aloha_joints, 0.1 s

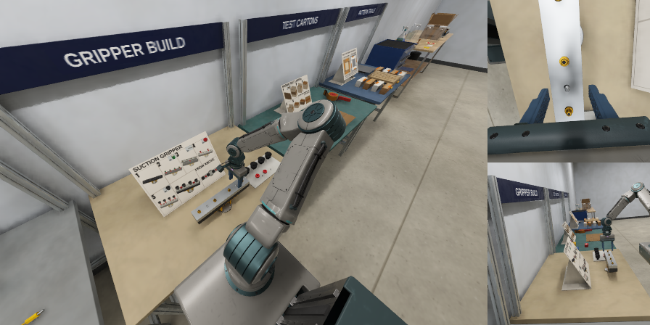R joints 85 53 63 126 -63 48 -71, 388 -213 140, 0 9 -100, 100 0 0, 59. Torso joints 614. Base. Camera -18 96 826, 51 -46 -73, -67 -74 0
[1.486, 0.929, 1.099, 2.193, -1.095, 0.835, -1.231, 0.54, 0.614, 0.000, 0.000, 0.000]

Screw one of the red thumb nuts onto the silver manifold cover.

[1.533, 0.969, 1.082, 2.085, -1.103, 0.896, -1.355, 0.50, 0.615, 0.000, 0.000, 0.000]
